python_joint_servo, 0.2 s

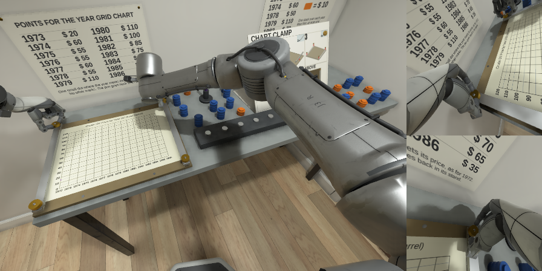R joints 93 15 -96 69 62 -68 97, 775 88 808, -1 0 -100, 98 -21 -1, 19, tips 16 26 122, 17 75 124, 7 47 80, -11 44 71. L joints 81 84 -98 93 110 -30 -14, 675 487 808, 0 1 -100, -88 48 0, 8, tips 17 -33 121, 19 -67 123, 7 -47 73, -11 -43 65. Torso joints 576. Base. Camera 134 -7 1274, 67 -8 -74, -12 -99 0
right.servo_j([1.626, 0.259, -1.682, 1.200, 1.076, -1.192, 1.685])
right.gripper.move(0.019)
right.move_thumb(0.016, 0.026, 0.122)
right.move_index(0.017, 0.075, 0.124)
right.move_middle(0.007, 0.047, 0.080)
right.move_ring(-0.011, 0.044, 0.071)
left.servo_j([1.406, 1.469, -1.712, 1.619, 1.927, -0.519, -0.240])
left.gripper.move(0.008)
left.move_thumb(0.017, -0.033, 0.121)
left.move_index(0.019, -0.067, 0.123)
left.move_middle(0.007, -0.047, 0.073)
left.move_ring(-0.011, -0.043, 0.065)
torso.move(0.576)
base.move(0.000, 0.000, 0.000)

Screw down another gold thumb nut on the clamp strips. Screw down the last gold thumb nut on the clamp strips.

right.servo_j([1.626, 0.258, -1.682, 1.199, 1.077, -1.191, 1.684])
right.gripper.move(0.020)
right.move_thumb(0.015, 0.026, 0.122)
right.move_middle(0.007, 0.047, 0.079)
left.servo_j([1.311, 1.428, -1.531, 1.479, 2.166, -0.708, -0.675])
left.gripper.move(0.000)
left.move_thumb(0.019, -0.060, 0.110)
left.move_index(0.023, -0.042, 0.108)
left.move_middle(0.007, -0.047, 0.071)
left.move_ring(-0.011, -0.044, 0.063)
